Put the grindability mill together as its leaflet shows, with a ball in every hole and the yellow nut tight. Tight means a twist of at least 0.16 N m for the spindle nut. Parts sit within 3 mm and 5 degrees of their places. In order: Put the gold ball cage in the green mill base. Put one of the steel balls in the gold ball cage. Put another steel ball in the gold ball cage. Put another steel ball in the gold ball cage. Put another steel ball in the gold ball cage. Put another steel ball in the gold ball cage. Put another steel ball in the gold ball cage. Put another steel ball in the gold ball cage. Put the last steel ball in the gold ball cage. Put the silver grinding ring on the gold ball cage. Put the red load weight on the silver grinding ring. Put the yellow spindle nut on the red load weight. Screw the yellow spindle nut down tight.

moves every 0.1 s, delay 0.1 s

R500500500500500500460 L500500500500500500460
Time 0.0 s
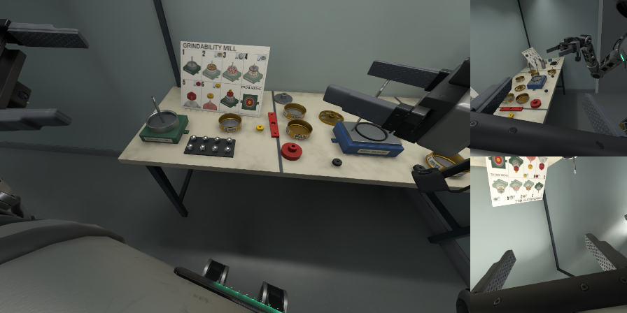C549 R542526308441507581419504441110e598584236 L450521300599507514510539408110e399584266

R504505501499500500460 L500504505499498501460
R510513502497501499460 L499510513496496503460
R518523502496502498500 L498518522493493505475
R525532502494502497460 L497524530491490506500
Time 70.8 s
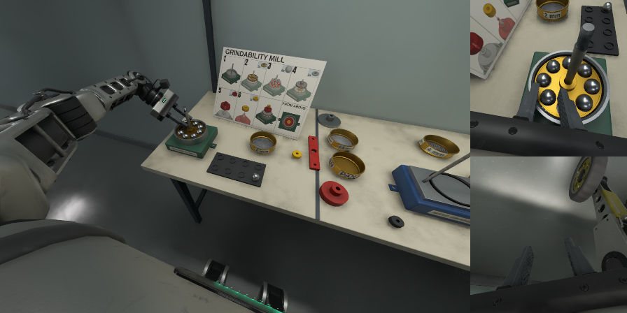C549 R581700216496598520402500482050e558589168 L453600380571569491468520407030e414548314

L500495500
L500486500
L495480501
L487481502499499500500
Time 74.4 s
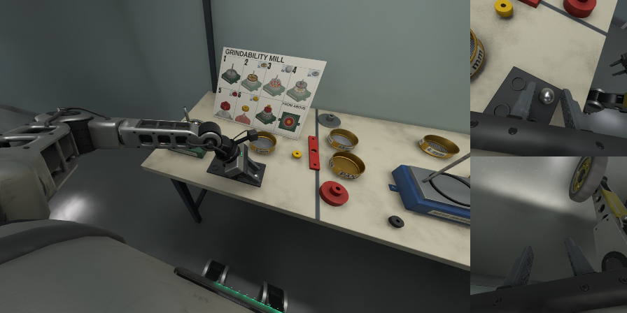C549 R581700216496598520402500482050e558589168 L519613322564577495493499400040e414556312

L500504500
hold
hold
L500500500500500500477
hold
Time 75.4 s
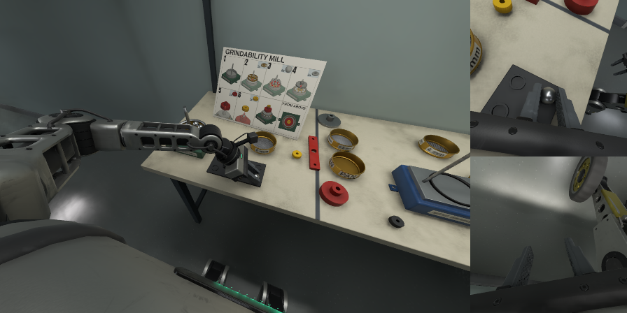C550 R581700215496598520402500482050e558589168 L519613322564577495493499400024e414556312

L489472504499499499500e488483499
L479471508498499499500
L467476512497499499500
L458483515497499499500
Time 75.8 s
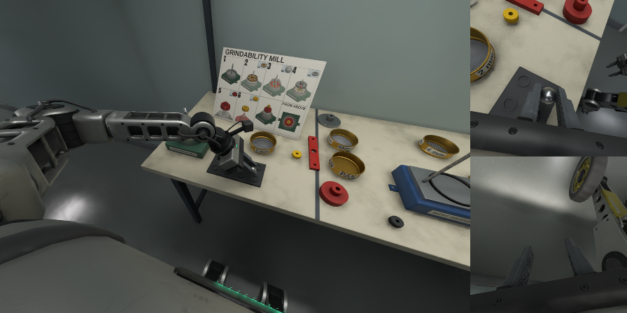C549 R581700216496598520402500482050e558589168 L512602325565576494494497400024e406548309

L454488516497499498500
L453489516496499499500
L453489517496499499500
L453489517497499499500
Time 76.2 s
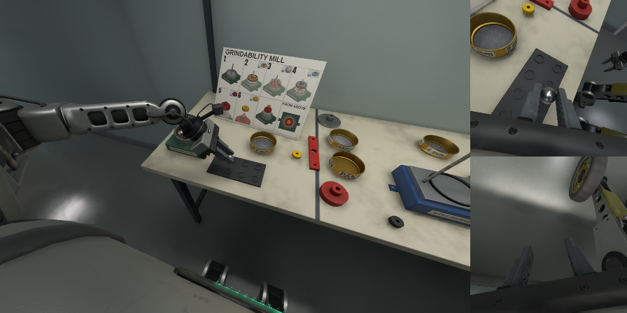C549 R581700216496598520402500482050e558589168 L492596332566574492496492400024e393543299

L453489516497498499500
L454489517497498499500
L454490519497499499500
L456491521497499499500
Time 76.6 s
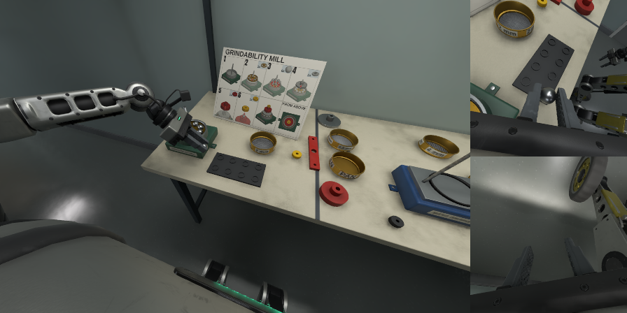C549 R581700216496598520402500482050e558589168 L472591339568573490498488401024e386538291

L461493529497499499500
L468496537496499499500
L476500544497498499500e518507523
L482503547497498499500
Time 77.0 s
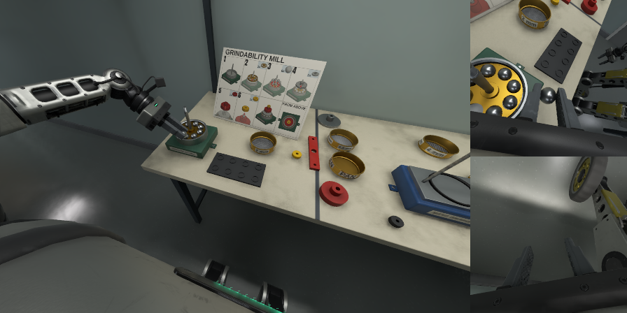C549 R581700215496598520402500482050e558589168 L455589353570570487500483402024e390540296

L486504546
L488506541498499500500
L492512529
L496518518499499501500
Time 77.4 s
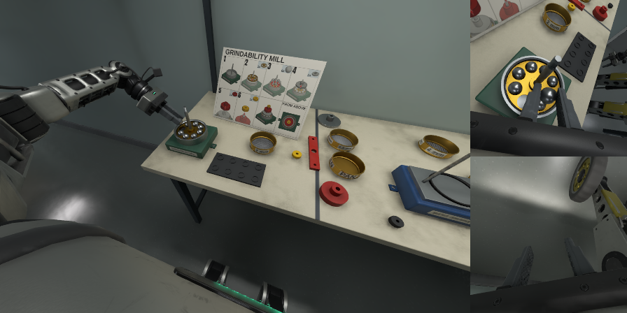C550 R581700215496598520402500482050e558589168 L449591372571569486501479402024e404544309

L498519508
L500517502
L500514500
L500510500
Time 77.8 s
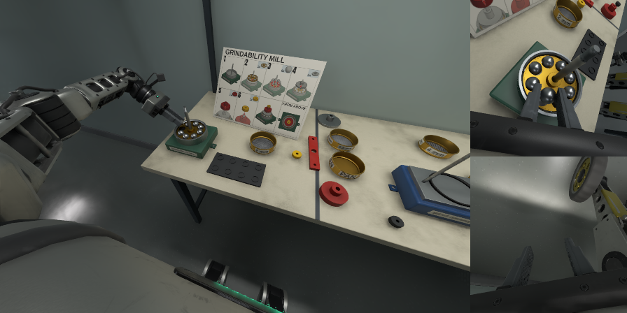C549 R581700216496598520402500482050e558589168 L448598375571569486502478402024e409547312

L501505500
hold
L500500500
hold
